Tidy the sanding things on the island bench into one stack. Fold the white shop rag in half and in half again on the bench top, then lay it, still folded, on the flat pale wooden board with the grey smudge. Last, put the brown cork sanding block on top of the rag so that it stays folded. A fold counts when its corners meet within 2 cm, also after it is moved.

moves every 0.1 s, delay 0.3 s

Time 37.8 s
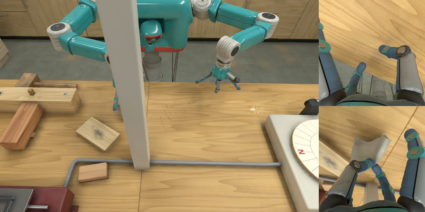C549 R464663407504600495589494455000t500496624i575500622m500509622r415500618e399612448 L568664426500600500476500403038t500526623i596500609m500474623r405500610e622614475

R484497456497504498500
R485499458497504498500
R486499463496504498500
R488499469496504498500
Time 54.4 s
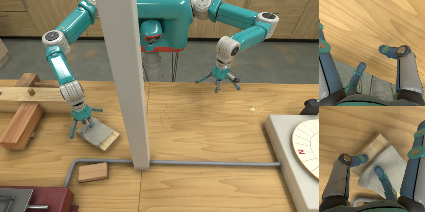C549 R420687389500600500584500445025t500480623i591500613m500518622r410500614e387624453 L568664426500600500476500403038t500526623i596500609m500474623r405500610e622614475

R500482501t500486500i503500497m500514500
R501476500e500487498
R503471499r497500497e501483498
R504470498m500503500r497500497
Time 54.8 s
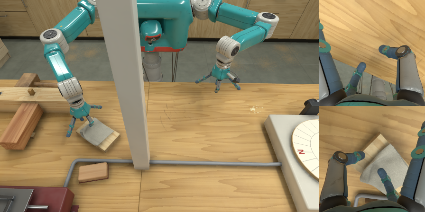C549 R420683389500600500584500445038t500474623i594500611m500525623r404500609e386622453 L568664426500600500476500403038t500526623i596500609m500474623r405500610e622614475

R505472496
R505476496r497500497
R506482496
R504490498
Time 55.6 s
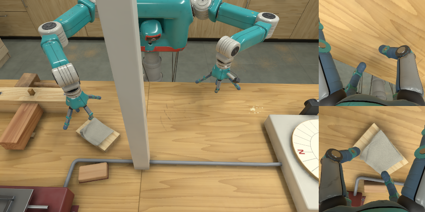C549 R423666387500600500584500446060t500463623i596500608m500536623r407500611e389613451 L568664426500600500476500403038t500526623i596500609m500474623r405500610e622614475

R499516501t500511500
R498519501t500511500m500488500
R498519501t500501500m500497500
R499519501t500506498i498500502m500491497r498500498
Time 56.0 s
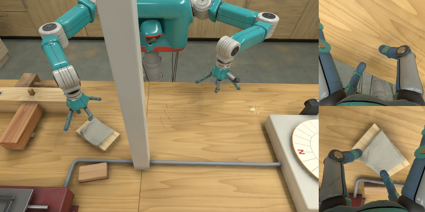C549 R422668387500600500584500445052t500468623i596500608m500533623r407500611e389614451 L568664426500600500476500403038t500526623i596500609m500474623r405500610e622614475

R500519501t500504500i500500501m500495500r496500497
R500519501
R499518501t500502501
R499516501t500504499m500493498r498500498
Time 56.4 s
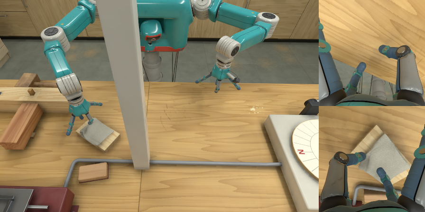C549 R422678387500600500584500445030t500478622i596500609m500521622r408500612e389618452 L568664426500600500476500403038t500526623i596500609m500474623r405500610e622614475

R500512501t500501500m500499500r498500498
R501507501i502500498m500501500
Rm500503501r497500497
R500500501
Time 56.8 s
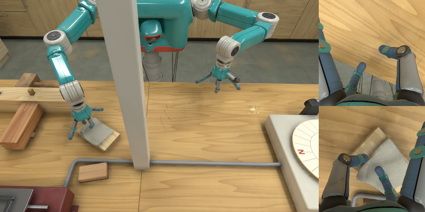C549 R421686387500600500584500445021t500482622i595500610m500516622r406500610e390623452 L568664426500600500476500403038t500526623i596500609m500474623r405500610e622614475

hold
Rm500502501r498500498
hold
R500500501m500503501
R500501501r498500498
R500502501
R500502501500500501500m500504502
Rr498500498
Rt500503500m500500502r496500497
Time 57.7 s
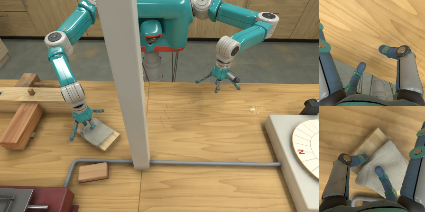C549 R422687387501600500584500445022t500482623i595500610m500517622r407500611e390624452 L568664426500600500476500403038t500526623i596500609m500474623r405500610e622614475

R499502501t500504500m500498501
Rt500504500m500497501
Rt500504500m500497501
Rt500504500m500497501
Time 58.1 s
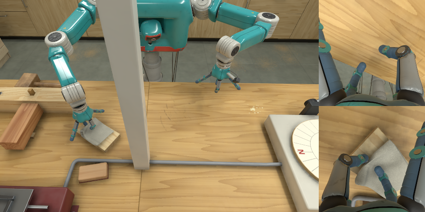C549 R422687386500600500584500445021t500482623i595500610m500516622r407500612e391624452 L568664426500600500476500403038t500526623i596500609m500474623r405500610e622614475

R499503502t500504500m500497501
Rt500505500m500497501
Rt500505500m500502501
Rt500505500
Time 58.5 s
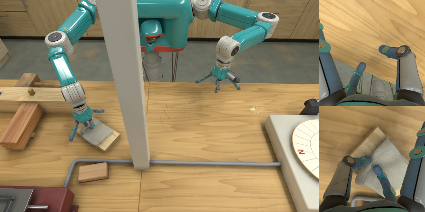C549 R422687386500600500584500445011t500487623i595500610m500512622r404500609e391624452 L568664426500600500476500403038t500526623i596500609m500474623r405500610e622614475

Rt500506499
Rt500506499
Rt500506499
Rt500506499i501500499
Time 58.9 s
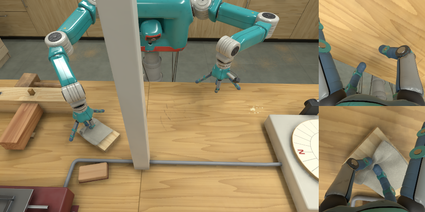C549 R422687386500600500584500445007t500491624i595500610m500511622r404500608e391624452 L568664426500600500476500403038t500526623i596500609m500474623r405500610e622614475

Rt500504498m500498500
R499503501t500509494i499500500m500490495r503500502
Rt500514491i497500502m500483491r505500504
Rt500514491i495500504m500481489r505500504
Ri496500503r505500504
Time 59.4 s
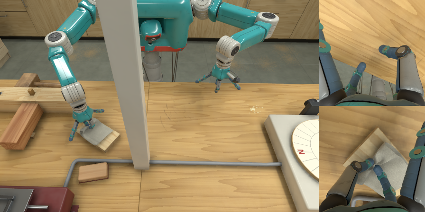C549 R422687387500600500584500445004t500496624i594500610m500513622r404500609e391624452 L568664426500600500476500403038t500526623i596500609m500474623r405500610e622614475

Ri497500502r505500504
Ri498500501r506500504
Rr506500504
R500498500500500500500i501500499r506500504
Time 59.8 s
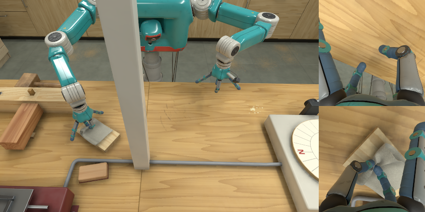C549 R422687387500600500584500445001t500498622i587500616m500512622r410500613e391624452 L568664426500600500476500403038t500526623i596500609m500474623r405500610e622614475

R500493501r506500503
R500487501i503500498m500482490r506500503
R500477501r505500503
R501469501r505500502 L500498501
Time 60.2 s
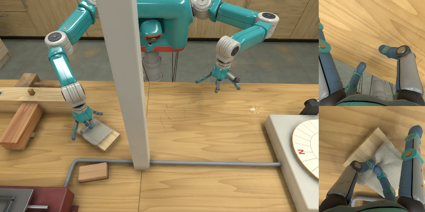C549 R422687386500600500584500445000t500498622i581500620m500511622r417500618e391624452 L568664426500600500476500403038t500526623i596500609m500474623r405500610e622614475

R501465501502500503500r504500502
R499464502504500505500
R498464502505500507500
R495465503505500507500
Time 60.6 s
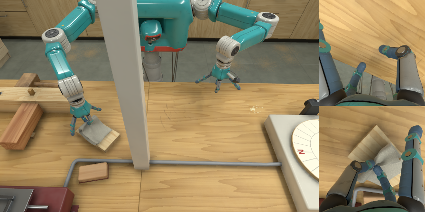C549 R422677387500600500584500445000t500498623i582500620m500511622r423500621e389620452 L568664426500600500476500403038t500526623i596500609m500474623r405500610e622614475

R494467505505500507500
R493470505504500507500
R494477505504500507500
R495483504503500505500
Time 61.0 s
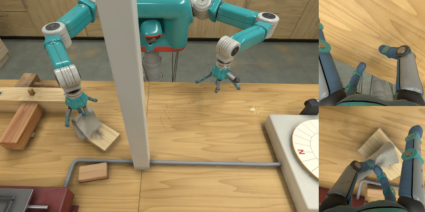C549 R420663388490599507583512446000t500498623i582500620m500511622r425500622e394612450 L568664426500600500476500403038t500526623i596500609m500474623r405500610e622614475

R497490503502500503500
hold
hold
hold
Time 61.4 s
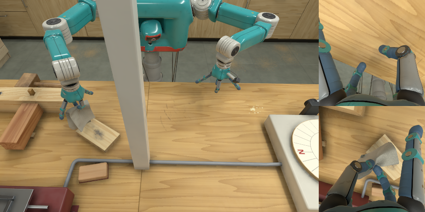C549 R418654389482598512582522447000t500498623i582500619m500511622r425500622e397607449 L568664426500600500476500403038t500526623i596500609m500474623r405500610e622614475

hold
hold
hold
hold
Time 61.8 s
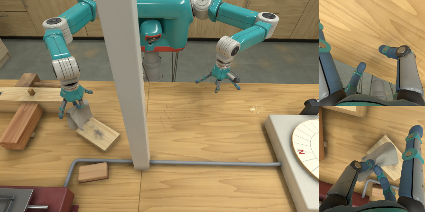C549 R417654389481597513582523447000t500498623i582500619m500511622r425500622e397606449 L568664426500600500476500403038t500526623i596500609m500474623r405500610e622614475

hold
hold
hold
hold
